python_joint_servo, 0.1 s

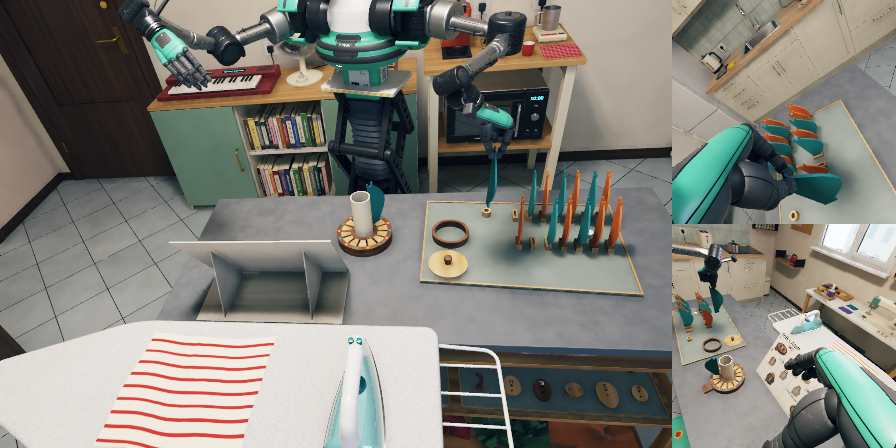R joints 81 26 -21 54 82 -113 -18, 533 -212 1338, -34 26 -90, 59 81 1, 96, tips 15 -12 123, 21 106 124, 4 106 125, -13 107 122, -28 104 102. L joints 85 74 -83 88 -123 115 -55, 411 546 1136, -1 3 -100, 47 -88 -3, 0, tips 15 -41 124, 16 -55 126, 6 -44 66, -10 -41 59, -21 -40 54. Torso joints 405. Base. Camera 1414 710 1764, -65 -42 -63, -45 88 -13
right.servo_j([1.422, 0.454, -0.365, 0.940, 1.428, -1.977, -0.318])
right.gripper.move(0.096)
right.move_thumb(0.015, -0.012, 0.123)
right.move_index(0.021, 0.106, 0.124)
right.move_middle(0.004, 0.106, 0.125)
right.move_ring(-0.013, 0.107, 0.122)
right.move_little(-0.028, 0.104, 0.102)
left.servo_j([1.477, 1.287, -1.451, 1.536, -2.142, 2.013, -0.965])
left.gripper.move(0.000)
left.move_thumb(0.015, -0.041, 0.124)
left.move_index(0.016, -0.055, 0.126)
left.move_middle(0.006, -0.044, 0.066)
left.move_ring(-0.010, -0.041, 0.059)
left.move_little(-0.021, -0.040, 0.054)
torso.move(0.405)
base.move(0.000, 0.000, 0.000)

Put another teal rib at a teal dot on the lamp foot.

right.servo_j([1.423, 0.458, -0.371, 0.941, 1.435, -1.974, -0.318])
left.servo_j([1.747, 1.206, -1.788, 1.507, -1.967, 2.018, -0.779])
left.move_thumb(0.016, -0.047, 0.123)
left.move_index(0.017, -0.049, 0.124)
left.move_ring(-0.010, -0.042, 0.059)
left.move_little(-0.020, -0.040, 0.054)
